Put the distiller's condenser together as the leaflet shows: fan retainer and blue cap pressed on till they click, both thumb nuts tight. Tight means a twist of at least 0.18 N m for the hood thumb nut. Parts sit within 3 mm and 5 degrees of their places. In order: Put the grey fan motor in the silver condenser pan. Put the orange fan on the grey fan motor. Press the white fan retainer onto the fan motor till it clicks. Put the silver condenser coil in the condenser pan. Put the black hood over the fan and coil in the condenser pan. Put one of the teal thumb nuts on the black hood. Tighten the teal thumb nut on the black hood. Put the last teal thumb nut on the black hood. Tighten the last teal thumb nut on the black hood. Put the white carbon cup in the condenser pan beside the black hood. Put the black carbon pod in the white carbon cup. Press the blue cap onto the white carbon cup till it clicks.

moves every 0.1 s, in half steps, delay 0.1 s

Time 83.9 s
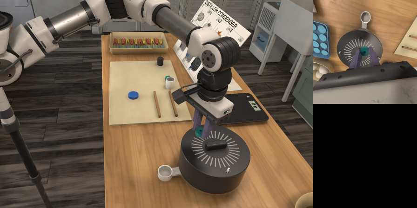C539 R538622367499600500439499579024e476559435

R569516422499488498500
R557518438
R538518462
R521516481500500498500
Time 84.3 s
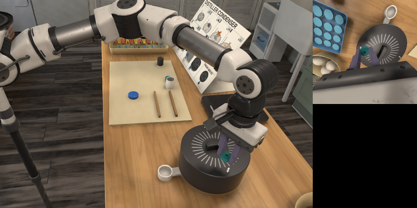C539 R552625351499600500433500574024e486564414

R510512494
hold
hold
hold
hold
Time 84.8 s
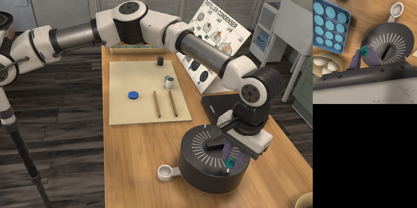C539 R554627349500600500433500574024e488566411

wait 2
R500502500
R502506500
R502510500
R502510500
R500510500
